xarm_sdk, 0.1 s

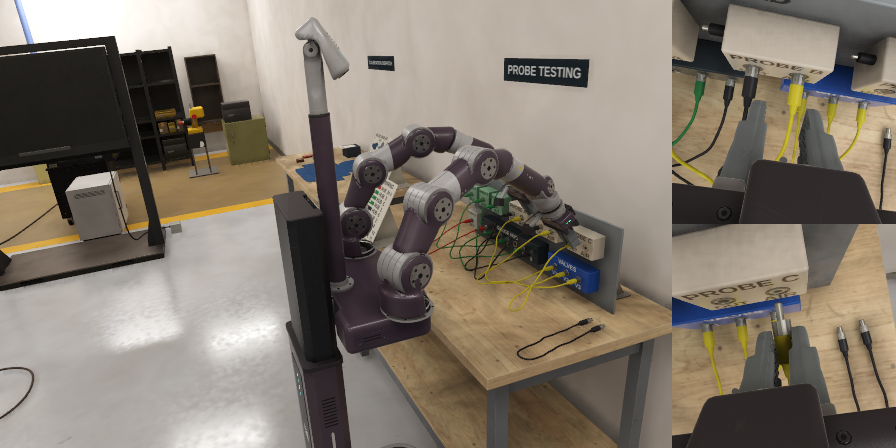R 643 -66 234, 54 0 -84, 1 -100 0, 13. L 639 100 276, 54 0 -84, 1 -100 0, 28. Base. Camera -347 -1167 867, 23 91 -35, 95 -29 -10
right.set_servo_cartesian([643.2, -65.6, 233.7, 180.0, -32.9, 0.5])
right.set_gripper_position(119)
left.set_servo_cartesian([638.7, 100.0, 276.5, 179.9, -32.7, 0.4])
left.set_gripper_position(255)
base.move(0.0, 0.0, 0.0)

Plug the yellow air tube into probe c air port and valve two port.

right.set_servo_cartesian([651.5, -65.6, 212.3, 180.0, -33.0, 0.1])
right.set_gripper_position(1)
left.set_servo_cartesian([638.5, 100.1, 276.6, 179.8, -32.7, 0.4])
